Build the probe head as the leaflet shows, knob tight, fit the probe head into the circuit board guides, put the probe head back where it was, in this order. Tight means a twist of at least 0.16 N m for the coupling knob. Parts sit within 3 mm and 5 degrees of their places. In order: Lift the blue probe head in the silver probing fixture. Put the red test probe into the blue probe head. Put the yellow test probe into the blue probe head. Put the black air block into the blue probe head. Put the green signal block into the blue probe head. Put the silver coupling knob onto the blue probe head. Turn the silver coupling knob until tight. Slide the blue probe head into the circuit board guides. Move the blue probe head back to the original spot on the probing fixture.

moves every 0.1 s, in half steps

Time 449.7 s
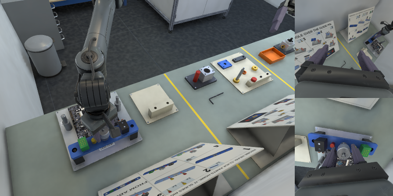C552 R476652325500600500435500424046e477574412 L620585378466566433407485533094e633554495

R500500500500444500500
R500500500500420500500e472498490
R500500500500406500500
R498500501500400500500
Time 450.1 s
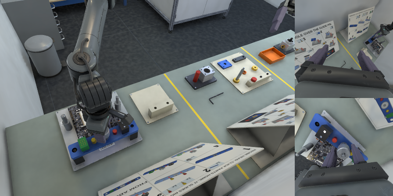C552 R476652325499600500494500400046e471573410 L620585378466566433407485533094e633554495

R498500501502398499500e460492476
R499500498502398499500
R499500498500398500500
R501500502501398497500
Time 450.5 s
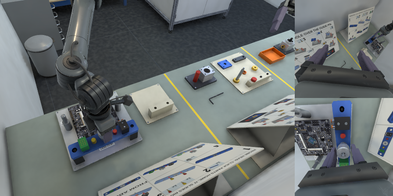C552 R476652325499600500567500426046e462571404 L620585378466566433407485533094e633554495

R499500503502400499500
R499500498500400500500e444474461
R500500500502398499500
R500500500502398499500
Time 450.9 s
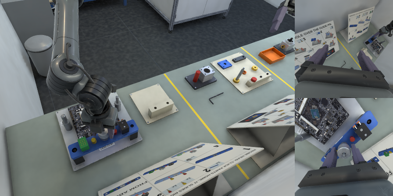C552 R476652325499600500600501496046e450566396 L620585378466566433407485533094e633553495

R502500499500400500500
R500500500500400500500
R500500500502398499500
R499500498502398499500
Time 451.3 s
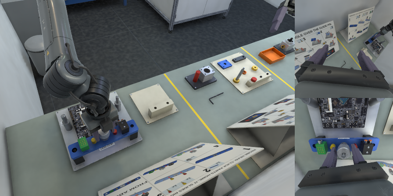C552 R476652325499600500573500568046e441559388 L620585378466566433407485533094e633554495

R499498498500398500500
R500498500499398498500
R500500500502400499500
R500500500500400500500
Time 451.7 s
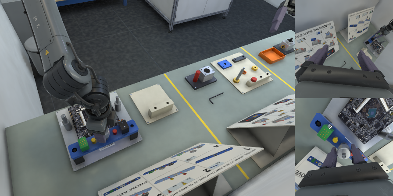C552 R476652325499600500504500600046e435551379 L620585378466566433407485533094e633554495

R502500499499398498500
R501500502500398500500
R502498499500398500500e493476474
R500498500500398500500
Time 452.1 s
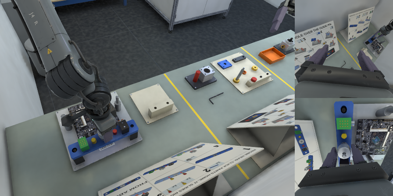C552 R476652325500600500432500573046e433545373 L620585378466566433407485533094e633553495

R500500500500398500500
R499500498500398500500
R500500500500398500500
R501500502502398499500
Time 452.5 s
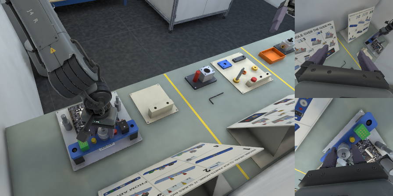C552 R476652325500600500400500502046e432539367 L620585378466566433407485533094e633553495

R502500499502398499500
R499500498500398500500
R500500500500398500500
R500498500500398500500
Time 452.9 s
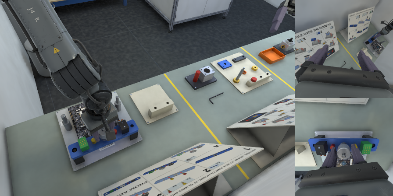C552 R476652325500600500428500430046e433535362 L620585378466566433407485533094e633553495

R500500500499402498486e499488489
R500500500499420498500
R499500503500442500500
R500500500500470500500
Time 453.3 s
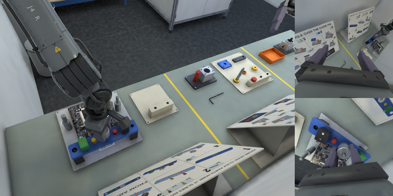C552 R476652325500600500474500403037e433532360 L620585378466566433407485533094e633554495

hold
hold
R500500500500500500493
hold
R500500500500500500504
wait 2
R500500500500528500500
R500500500500558500500
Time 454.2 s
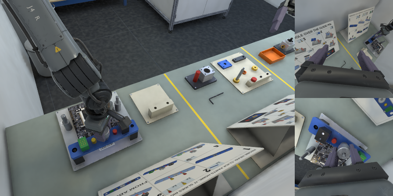C552 R476652325500600500467500406037e433532360 L620585378466566433407485533094e633554495

R502500499500582500500
R502500499500598500500
R500500500500604500500
R500500500500606500500
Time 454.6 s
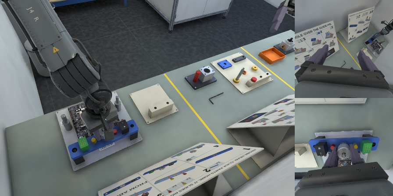C552 R476652325500600500414500449037e432535363 L620585378466566433407485533094e633554495

R499500498500608500500e499524525
R499500498500608500500
R499500498500606500500
R499500498500606500500
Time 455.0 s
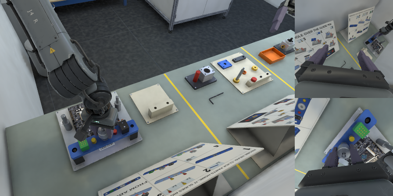C552 R476652325500600500404500529037e432540368 L620585378466566433407485533094e633553495

R499500498500606500500
R499500498500606500500
R499500498500608500500e508532532
R499500498500606500500
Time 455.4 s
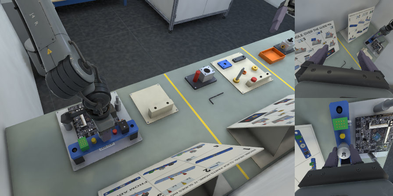C552 R476652325500600500457500590037e433546374 L620585378466566433407485533094e633554495

R499500498500606500500
R499500498500608500500
R499500498500606500500
R499500498500606500500
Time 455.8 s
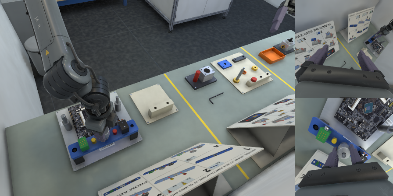C552 R476652325500600500537500593037e436553381 L620585378466566433407485533094e633554495

R499500498500606500500e529536539
R499500498500608500500
R499500498500608500500
R499500498500606500500
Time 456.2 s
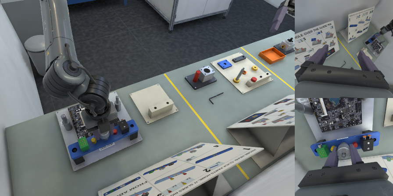C552 R476652325500600501594500535037e443561390 L620585378466566433407485533094e633554495

R499500498500606500500
R499500498500606500500
R499500498500606500500
R499500498500604500500
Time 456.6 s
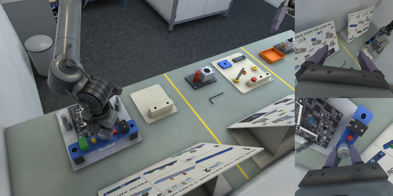C552 R476652325500600501589500455037e454568398 L620585378466566433407485533094e633554495

R499500498500598500500
R500500500500590500500
R500500500500580500500
R500500500500568500500
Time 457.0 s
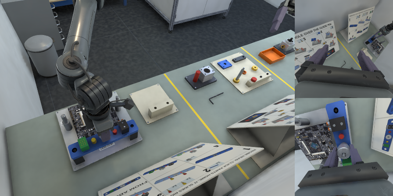C552 R476652325500600500539500408037e464572405 L620585378466566433407485533094e633554495

R500500500500562500500
R500500500500562500500
R500500500500562500500
R500500500500562500500
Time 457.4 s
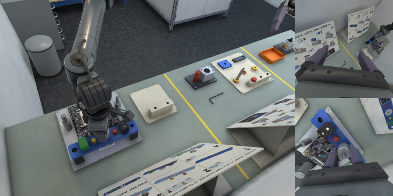C552 R476652325500600500492500400037e470573409 L620585378466566433407485533094e633554495

R500500500500564500500
R502500499500564500500
R502500499500564500500
R501500497500560500500
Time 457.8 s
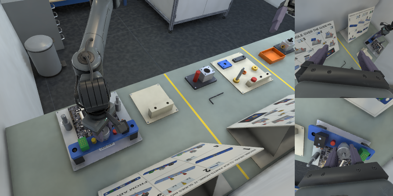C552 R476653325500600500446500416038e476574412 L620585378466566433407485533094e633554495

R501500497500536500500
R501500497500514500500
R499500498
hold
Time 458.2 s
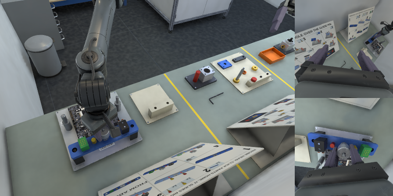C552 R476653325500600500433500426037e477574412 L620585378466566433407485533094e633554495

hold
hold
hold
hold
R499500498500500500510
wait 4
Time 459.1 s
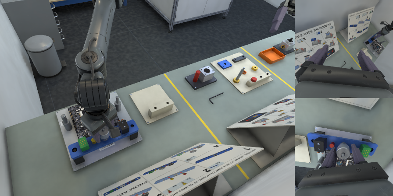C552 R476653325500600500433500426047e477574412 L620585378466566433407485533094e633554495

hold
R502500499500488500500e489500497
R502500499500466500500
R498500501500444500500
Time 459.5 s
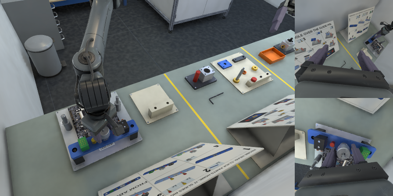C552 R476653325500600500447500415047e475574411 L620585378466566433407485533094e633554495

R500500500500428500500
R500500500500418500500
R498500501500414500500e466494482
R498500501500414500500
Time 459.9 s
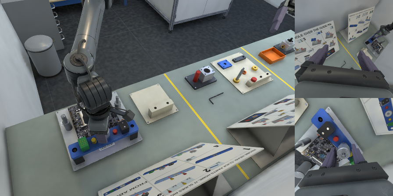C552 R476653325500600500508500400047e469573409 L620585378466566433407485533094e633554495

R500500500502414499500
R502500499502416499500
R500498500500414500500
R498500501500416500500e453484470
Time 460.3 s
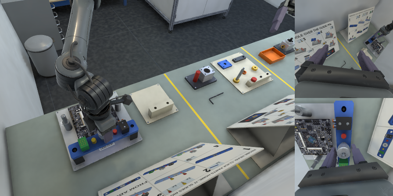C552 R476652325499600500568500427047e461571404 L620585378466566433407485533094e633554495

R500500500502416499500
R499500498502416499500
R500500500499416498500
R500500500499416498500
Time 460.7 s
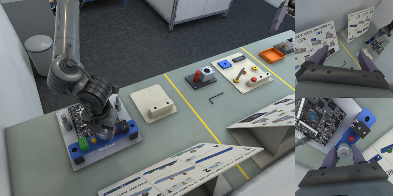C552 R476653325500600500599500484047e451566397 L620585378466566433407485533094e633554495

R500500500502414499500
R500500500502414499500
R500500500500416500500
R500500500500416500500
